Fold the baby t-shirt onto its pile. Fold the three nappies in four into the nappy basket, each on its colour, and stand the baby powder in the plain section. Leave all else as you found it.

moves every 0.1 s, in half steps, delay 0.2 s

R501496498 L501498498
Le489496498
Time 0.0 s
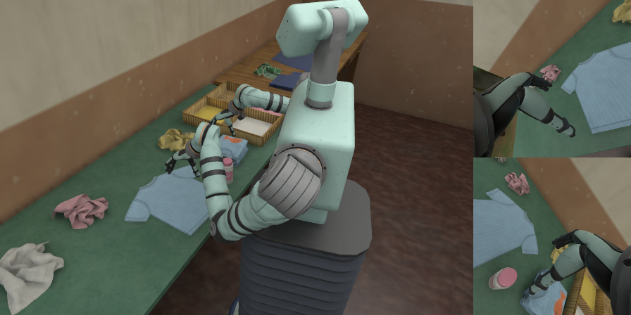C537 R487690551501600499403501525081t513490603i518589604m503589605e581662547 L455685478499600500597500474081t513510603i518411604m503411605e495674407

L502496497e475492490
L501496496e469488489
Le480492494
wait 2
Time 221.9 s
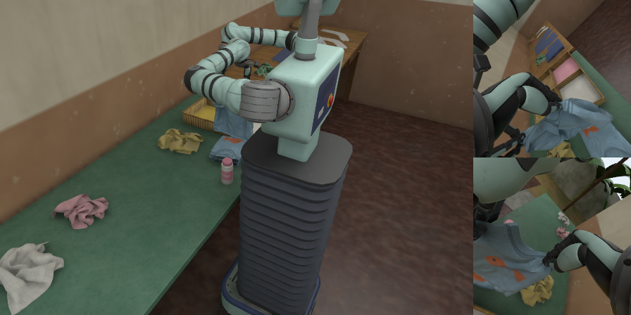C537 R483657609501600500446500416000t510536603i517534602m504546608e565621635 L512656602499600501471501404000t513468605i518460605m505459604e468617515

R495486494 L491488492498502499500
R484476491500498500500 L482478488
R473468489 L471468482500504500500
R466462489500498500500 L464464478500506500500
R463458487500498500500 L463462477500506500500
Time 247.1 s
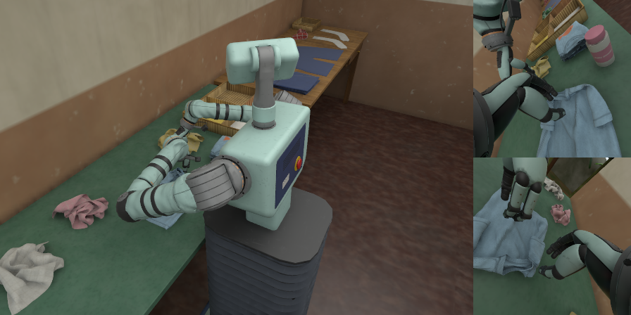C537 R440717552501600500414501448027t512520605i518559606m504559605e530682574 L450717522500600501502501400027t513480604i518441605m504441606e425679430

R501482484499530502500 L466482457499476502500
R502484482500530500500 L466484457500476500500
R504486481500528500500e496510492 L465488459498476499500
R504486481500528500500e494512491 L465490459498476499500
R504488481500530500500 L468490459499476502500
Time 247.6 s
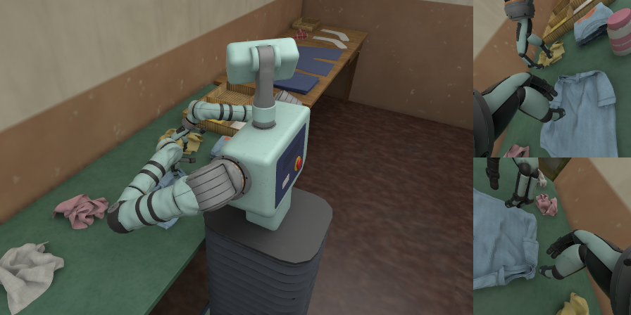C537 R441713548501600500403501474027t512520605i518559606m504559605e532682575 L440713511499600501525501403027t513480604i518441605m504441606e422679418

R502490479500530500500 L468490459499476502500
R503490478500528500500 L467490460500476500500
R503490478500528500500 L468494461500476500500
R503492478501528498500 L470494462500478500500
R504494481501522498500 L474494470499482502500
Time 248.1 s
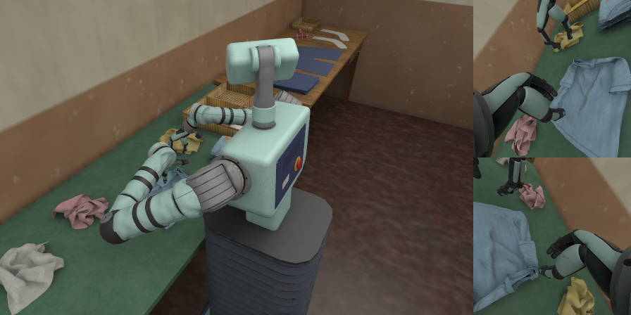C537 R441711543501600499400501502027t512520605i518559606m504559605e530685572 L431711500499600501547501412027t513480604i518441605m504441606e420678408

R502496487502516501500 L485496480499488502500
R503498492 L493498488500494500500
R502498497500502500500
hold
hold
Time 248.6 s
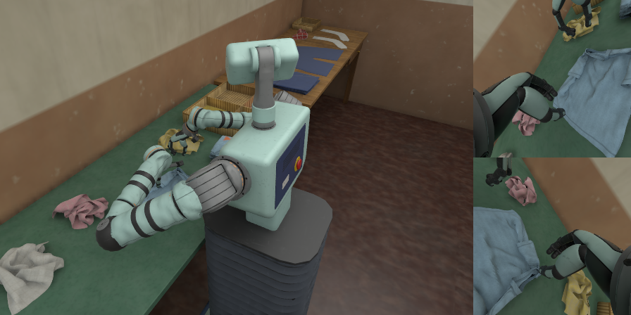C537 R441710539501600500401501517027t512520605i518559606m504559605e527687570 L426710494499600501557501418027t513480604i518441605m504441606e420677403

hold
hold
R497498501500494500500t500497500i500504499m500503500 L508496503500506500500t500503500i500497500m500497500
R490498500500486500500 L516496509500512500500
R484500499500478500500m500503500 L523498513500518500500t500503500
R481502499500472500500i500501500 L528500516500524500500
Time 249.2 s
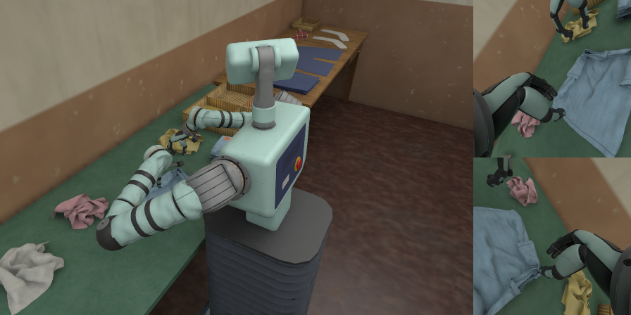C537 R441710540501600500401501514029t512519605i518560605m504560605e526687570 L427710495499600501555501416029t513481604i518440605m504440606e420677403

R481502499500470500500 L529502518500526500500
R481502499499470502500 L530502516500526500500
R481502499499470502500 L532502517500528500500
R481502499500470500500 L532504517500528500500
R481504499500470500500 L530504516500526500500
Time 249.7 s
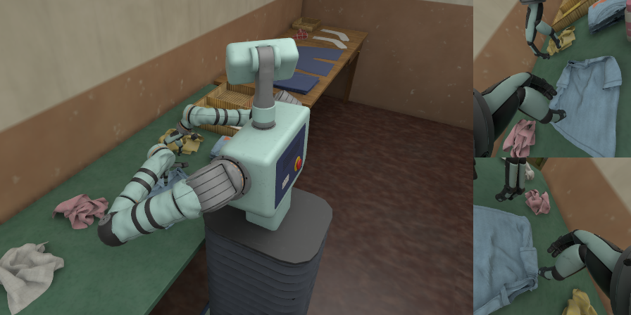C537 R435712540501600500401501487033t512517605i518562605m504562605e524685571 L434711500499600501534501406033t512483604i518438605m504438606e420677406

R479506498499470502500 L529504518500526500500
R479506498499470502500 L529506518500526500500
R482506498500472500500 L529506518500526500500
R483506496500472500500 L531506519501526498500
R483506496502470501500 L529506518501526498500
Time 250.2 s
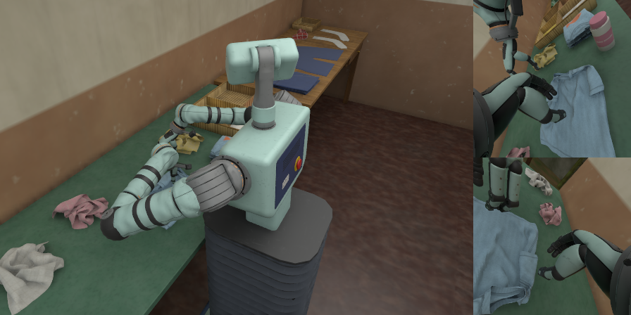C537 R429714540501600500409501459033t512517605i518562605m504562605e519682571 L442714505499600500509500400033t512483604i518438605m504438606e420678411

R482506498502470501500 L530506516500526500500
R482508498500470500500 L529506518500526500500
R483510496500470500500 L529508518500526500500
R483510496500472500500 L529510518500524500500
R483512493500472500500 L529510518500524500500
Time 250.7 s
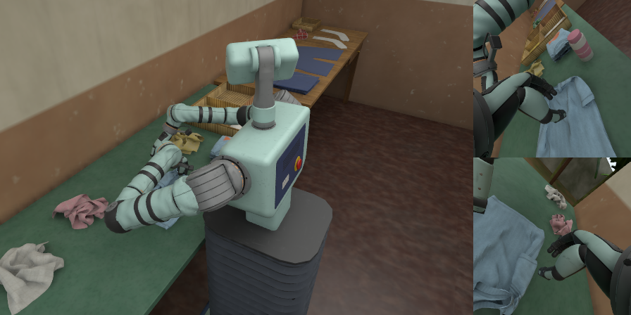C537 R424717539501600500424501435033t512517605i518562605m504562605e512681569 L450716511499600500484500401033t512483604i518438605m504438606e421678418

R486514493500470500500 L528512516501526498500
R485514494502470501500 L528516516501526498500
R485516494502472501500 L528518516502524501500
R489512495500478500500 L523514513502518501500
R493506495500484500500 L516508509500512500500
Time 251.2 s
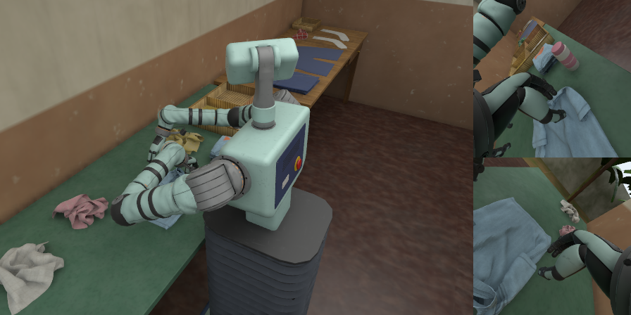C537 R419722538501600500445501416033t512517605i518562605m504562605e503680564 L458721516500600500461500408033t512483604i518438605m504438606e423678425

L508502503500506500500
R501498496
hold
hold
R501498498 L503498499
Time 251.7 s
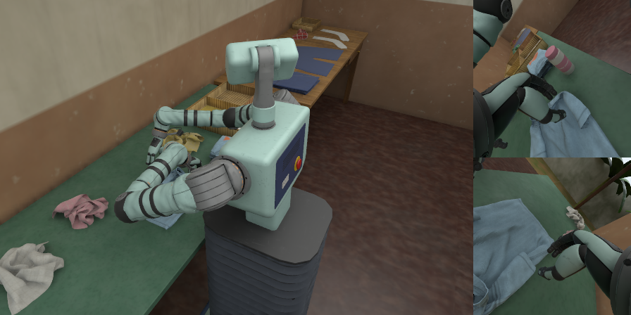C537 R417723538501600500454501411033t512517605i518562605m504562605e498679561 L460723518499600501454500411033t512483604i518438605m504438606e424679429

R501510498e496514495 L504508498e493502503
R501526498e496534499 L502526497e484510506
R501542498e495546507 L499540497e480522508
R500546500e496548509 L498546499498500499500e480528508
R500542500e497544512 L500544500e482528509
R503532499e497540515 L501532498e479524510
